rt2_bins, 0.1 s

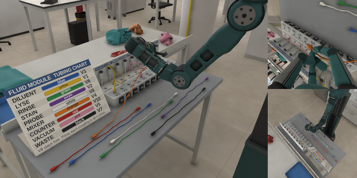R 534 -70 1079, 22 -45 -86, 18 89 -42, 16, tips 0 29 107, 8 5 149, -8 5 149. Base. Camera -168 782 1625, 59 -60 -54, -72 -69 0

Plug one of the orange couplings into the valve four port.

0 133 126 128 137 118 124 254 128 128 128 128 128 128 128 128 128 128 128 128
